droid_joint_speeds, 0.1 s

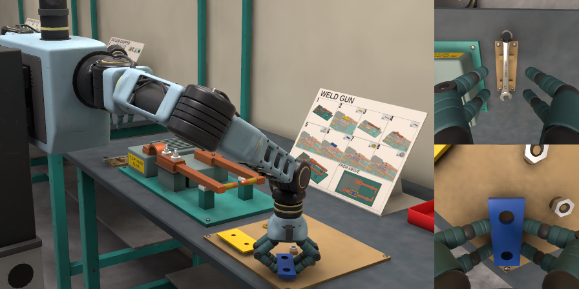R joints 90 95 -123 107 -100 59 -124, 327 -471 -5, 0 0 -100, 75 -66 0, 30, tips 19 -23 109, 19 23 110, -19 23 109, -19 -23 110. L joints 108 78 -118 101 -90 78 105, 449 424 130, 3 3 -100, 11 99 3, 49, tips 19 33 131, 19 -32 131, -19 -32 131, -19 33 131. Torso joints 766. Base. Camera -523 -1290 611, 60 75 -27, 78 -63 1

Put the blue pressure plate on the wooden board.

[-0.02, -0.05, -0.01, -0.07, 0.03, -0.05, -0.02, 0.86, 0.000, 0.000, 0.000, 0.000, 0.000, 0.000, 0.000, 0.000, 0.000, 0.000, 0.000, 0.000, 0.00, -0.01, 0.00, 0.00, 0.00, 0.00, 0.01, 0.56, 0.000, 0.000, 0.000, 0.000, 0.000, 0.000, 0.000, 0.000, 0.000, 0.000, 0.000, 0.000, 0.000, 0.000, 0.000, 0.00]
